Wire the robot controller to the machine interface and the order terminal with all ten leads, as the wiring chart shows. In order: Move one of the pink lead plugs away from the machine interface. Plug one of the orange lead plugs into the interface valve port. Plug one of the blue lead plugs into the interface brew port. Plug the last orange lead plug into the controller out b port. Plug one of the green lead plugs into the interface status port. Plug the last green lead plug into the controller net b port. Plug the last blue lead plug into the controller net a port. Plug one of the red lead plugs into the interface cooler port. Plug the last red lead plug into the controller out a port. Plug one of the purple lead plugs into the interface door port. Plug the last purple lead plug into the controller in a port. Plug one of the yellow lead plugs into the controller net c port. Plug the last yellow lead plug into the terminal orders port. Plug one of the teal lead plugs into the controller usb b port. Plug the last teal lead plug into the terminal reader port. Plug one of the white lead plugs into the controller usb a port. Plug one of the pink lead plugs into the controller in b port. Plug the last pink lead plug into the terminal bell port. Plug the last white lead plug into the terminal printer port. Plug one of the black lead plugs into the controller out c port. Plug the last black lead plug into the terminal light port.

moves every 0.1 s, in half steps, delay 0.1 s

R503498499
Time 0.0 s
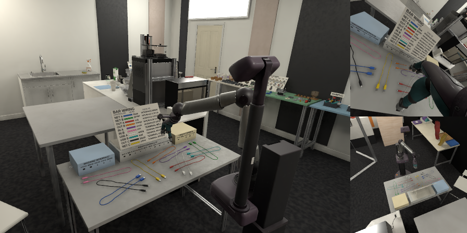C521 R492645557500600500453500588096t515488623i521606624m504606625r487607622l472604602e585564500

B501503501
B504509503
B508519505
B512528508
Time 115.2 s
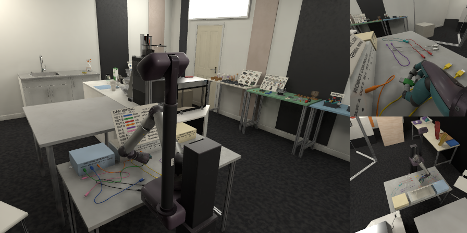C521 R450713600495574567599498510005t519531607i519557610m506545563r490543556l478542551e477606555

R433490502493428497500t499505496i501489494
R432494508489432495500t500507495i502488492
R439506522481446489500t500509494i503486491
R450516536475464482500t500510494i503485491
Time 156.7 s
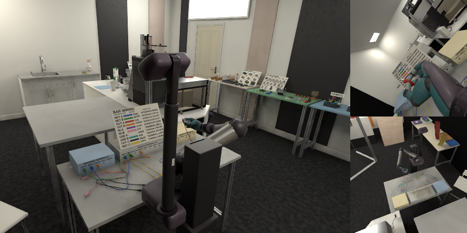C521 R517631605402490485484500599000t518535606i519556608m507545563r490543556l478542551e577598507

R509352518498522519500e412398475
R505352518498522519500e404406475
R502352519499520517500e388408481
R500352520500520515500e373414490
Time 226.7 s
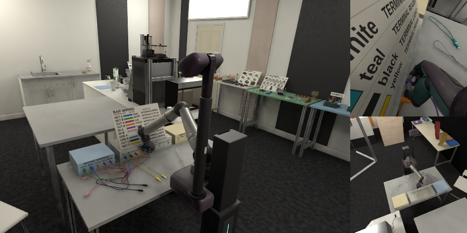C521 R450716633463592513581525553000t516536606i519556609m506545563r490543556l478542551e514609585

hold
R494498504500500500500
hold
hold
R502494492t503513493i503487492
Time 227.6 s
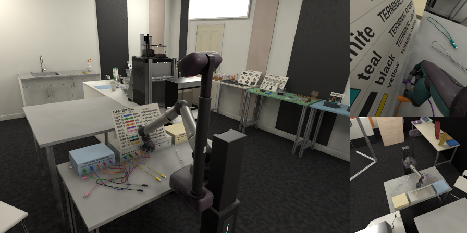C521 R453711629463592515582525551002t516534606i518558609m506545563r490543556l478542551e517603582

R551434400503542497500t500496500i499506499m500500506r500496504l501497503
R549448399504556495500t501499500m500500506r500499505l500499504
R543462412505566494500i500501500m500500506r500497505l500499503
R533476429503572493500m500499505r500500506l500501504
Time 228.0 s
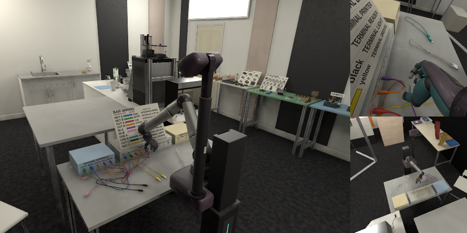C521 R461701613471592528594523524009t517531606i518564608m506544570r490541561l478540555e517592574

R525488441503572493500i500499500l501499504
R522496448503572493500m500500503l501499504
R521500450503572493500
R519502454502574492500r500500501
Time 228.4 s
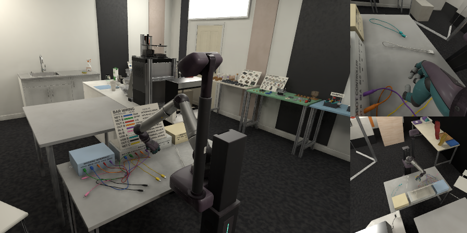C521 R466699603490592539596519482008t517531606i518563608m506543574r490541565l479539559e512593572

R516500457502574492500
R513500462499572493500
R514502465499572493500
R513504466499572493500
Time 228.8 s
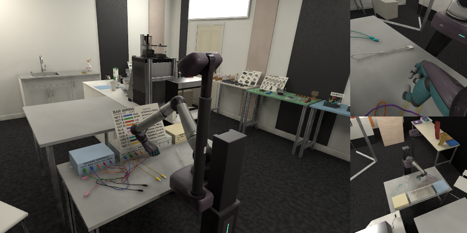C521 R470700596512591539579515441008t517531606i518563608m506544574r490540566l479539559e508597573

R513508466497572492500
R512508468496570494500e509530528
R515510472496570494500e530540545
R515510472496570494500e552548559
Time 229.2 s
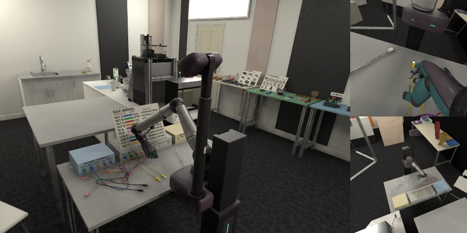C521 R472701590531591528547511412008t517531606i518563608m506544574r490540566l479539559e509602578

R516512470494572495500e565556565
R515512467494572495500e577556562
R518514466494572495500e588560558
R518520466493572497500e597566556
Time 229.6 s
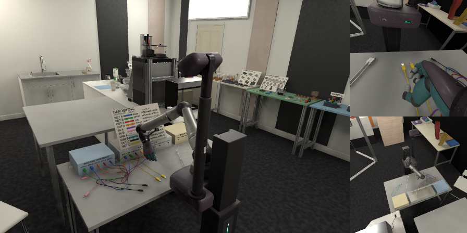C521 R475704583543590508504507400008t517531606i518563608m506544574r490540566l479539559e522612589

R520526467493572497500e609570550
R520530465492572498500e615574542
R521532464494570499500e622576532
R521536464494564499500e615578522
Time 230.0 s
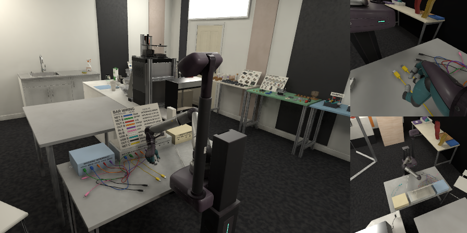C521 R479709576543589485461503408008t517531606i518563608m506544574r490540566l479539559e542625597

R520536467493554501500e604576513
R515532472495542502500e577558505
R512524479497530501500e555534499
R507514485e529514498
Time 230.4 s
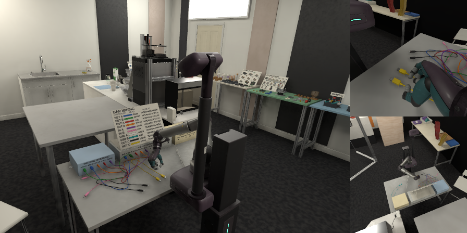C521 R482715571536588470437500423008t517531606i518563608m506544574r490540566l479539559e557635599

R503506493499508502500e512506499
hold
hold
hold
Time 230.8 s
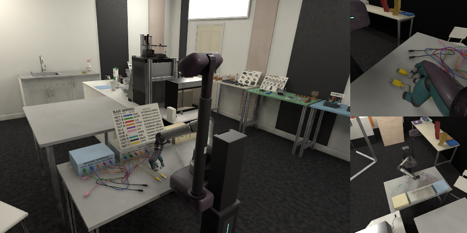C521 R482716570535588469434499425008t517531606i518563608m506544574r490540566l479539559e559636599

hold
hold
R501500498
R501502498
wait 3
R510502492t501497500i500503500
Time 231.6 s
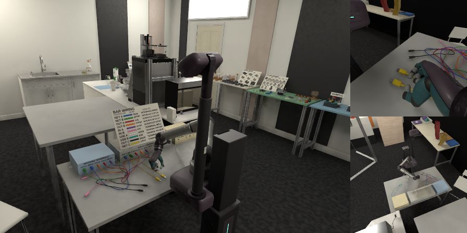C521 R482716570535588469434499425008t517531606i518563608m506544574r490540566l479539559e559636599

R524506482500504500500
R535512472500506500500t500498500
R539518467500508500500
R530530474
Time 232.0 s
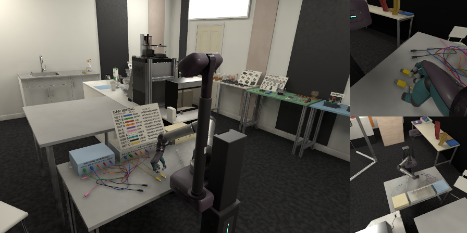C521 R487718566534588468432499427012t517528606i518566608m506544574r490540566l479539559e564635598

R517538483
R506536492
R503526497
R504516500
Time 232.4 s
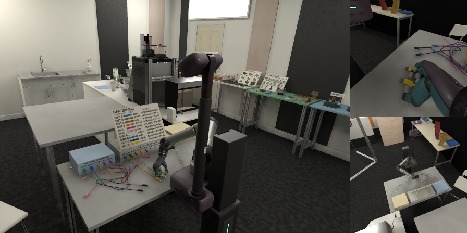C521 R489724564534588467431499428012t517528606i518566608m506544574r490540566l479539559e565638598

R505508503
R505504503
R504502502
hold
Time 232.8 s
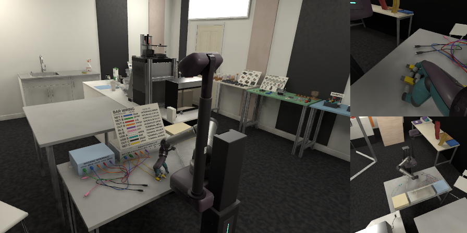C521 R490725565533588467431499428012t517528606i518566608m506544574r490540566l479539559e566639598

Rt500499500
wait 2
Rt500505501i500495500
hold
Rt500504500i500499500
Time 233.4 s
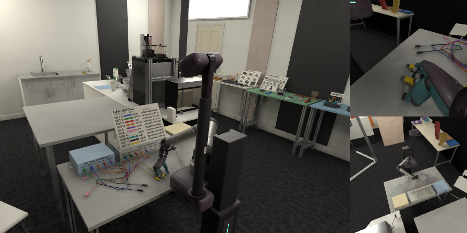C521 R490725565534588467431499428008t518531607i518563608m506544574r490540566l479539559e566639598

Rt500502500
hold
R501500498t500498500i500499500
Rt500502497i501493497m500500499r500500499l500500499
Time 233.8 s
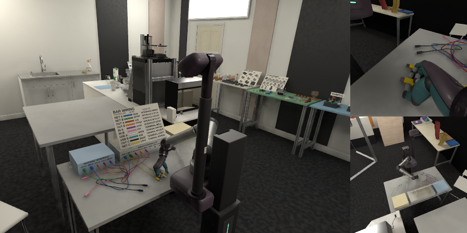C521 R490726565534588467431499428006t518533607i518564608m506544574r490540566l479539559e566639598

Rt501508495i502488494m500500497r500500497l500500498
Rt501511495i502487494l501500497
Rt501508497i502492497m500500497r500500497
Rt500505498i501495498m500500497r500500497l501501497
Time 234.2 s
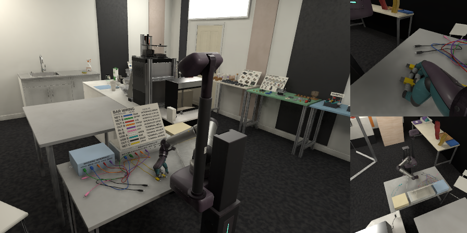C521 R490726565534588467431499428004t518533606i518560607m506544571r490540563l479539557e566639598

R502494501m500500497r500500497
R502488501m500500497r500500497l500500498
R500480500m500500497r500500497l500500498
R499474497
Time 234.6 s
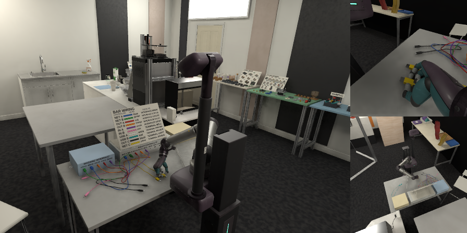C521 R490724565533588467431499428004t518533605i518560607m506544567r490540560l479539554e566638598

R499470497m500500497r500501497l500501498
R501472498
R501478498
R501486498m500501498r499501499l500501499
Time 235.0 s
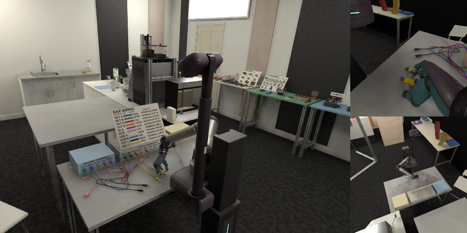C521 R490719565533588467431499428004t518533605i518560607m506544564r490541557l479540552e567635597

hold
hold
Rr500502499l500501500
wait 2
R503490512496500494500
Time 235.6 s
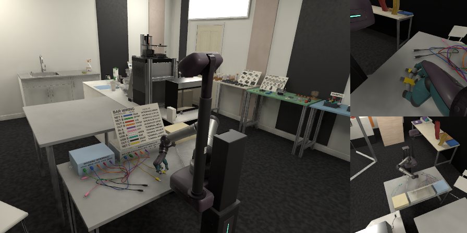C521 R490719565534588467431499428004t518533605i518560607m506545563r490543556l478542551e567634597

R506480529492496490500
R512470554487486485500
R516466576484472482500e445512514
R515464591487454481500t500506498i501493497e419518518
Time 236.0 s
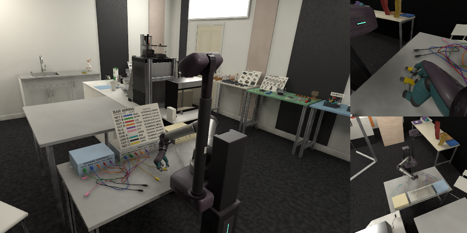C521 R492714574543583464437500423004t518533605i518560607m506545563r490543556l478542551e562635598

R515466602489440482500t500507497i501491496e396514516
R517468602493432486500t501509496i502490495e389512512
R519472601494428489500t500511495i502489494
R518474594497426492500t501512494i503488493
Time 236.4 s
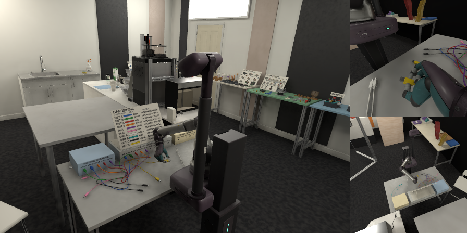C521 R495708593561577480470499405004t518533606i518560608m506545563r490543556l478542551e545637600

R515478586499426493500t501513493i503487492e392462485
R515482582503426495500t501514493i502485492e391434474
R515482582502424496500t501514493e399428466
R517484583501424498500e417438466
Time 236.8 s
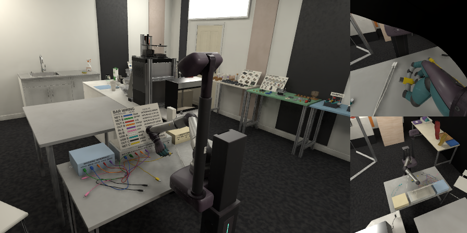C521 R498705609566575509514499401003t517533606i528558608m506545563r490543556l478542551e527629597

R519486582500424500500e429438463
R519488577500426500500t505515491i493488492e442436460
R521490574500426500500e463444465
R521494574500426500500
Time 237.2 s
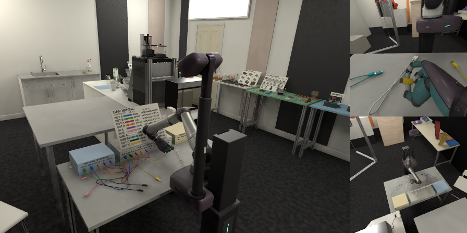C521 R500703625555575536556499417004t517534606i520560608m506545563r490543556l478542551e517618590

R523496574500424500500
R522498576499424502500
R520496575499424502500
R517496572497426501500
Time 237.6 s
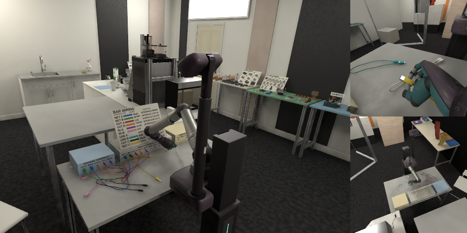C521 R503703639533576556587499450004t519533606i518560608m506545563r490543556l478542551e520611588

R515496567497426501500
R515498562495426502500
R514502560495426502500
R511506552493426501500
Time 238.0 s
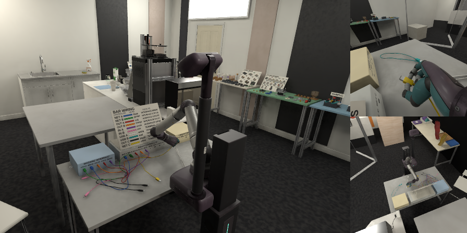C521 R504703652506577563600498493004t519533606i518560608m506545563r490543556l478542551e527604586

R507512543491426500500
R500520533488428497500
R495530526485430495500
R487538523481438493500
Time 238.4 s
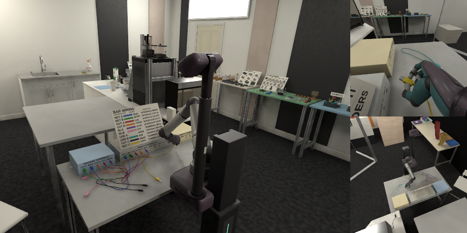C521 R503706659481582554593498536004t519533606i518560608m506545563r490543556l478542551e535600585

R486544520482448492500
R488544516485466491500
R490538511486480491500
R493524506t501513493i503488492
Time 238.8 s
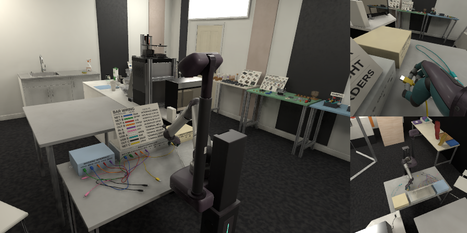C521 R500715661474588540581498558004t519533606i518560608m506545563r490543556l478542551e538604587

Rt500509496i502492495l500500499
Rt500507497i500493496
hold
hold
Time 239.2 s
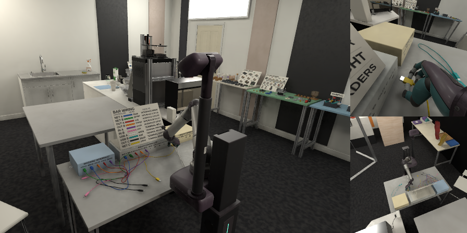C521 R500716662474589538581498559004t519533606i518560608m506545563r490544556l478542550e537605588

hold
hold
R498498504496496498500
R495496506495494496500
R492496512492490494500
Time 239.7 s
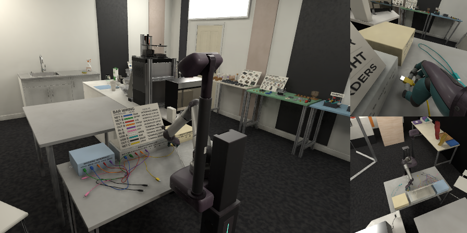C521 R500716662474590536580498560004t519533606i518560608m506545563r490544556l478542550e538605588

R490496513492488494500
R491498514492490494500
R492498512494492495500
R491496509
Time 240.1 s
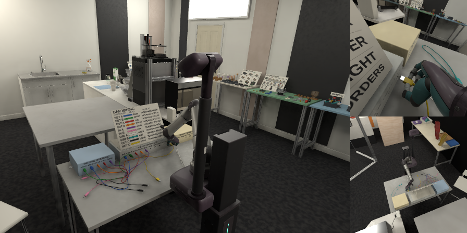C521 R498716665476592530576498565004t519533606i518560608m506545563r490544556l478542550e538606589

R491496509
R491496509
R493498510
R495498506
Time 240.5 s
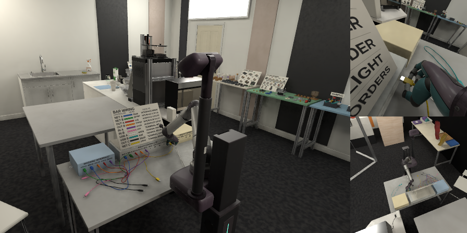C521 R496716666476593529575499566004t519533606i518560608m506545563r490544556l478542550e537607589

Rl501500501
Rt501510496i502491496
Rt501511495i502490495
Rt501512494i502489494
